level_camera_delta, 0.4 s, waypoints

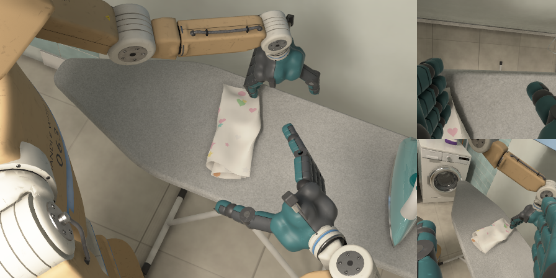R 157 1035 534, -48 34 81, 74 -34 58, 156, tips 0 -96 181, 43 93 184, 14 93 184, -14 93 184, -43 93 184. L 266 1293 950, 26 95 17, 93 -19 -32, 128, tips 0 79 180, 43 -75 184, 14 -75 184, -14 -75 184, -43 -75 184. Camera 2240, 4 86 51, 100 -5 0

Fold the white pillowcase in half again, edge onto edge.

R500500500500500500500t500500500i500500500m500500500r500500500l500500500 L500516500500500500501t500500500i500500500m500500500r500500500l500500500
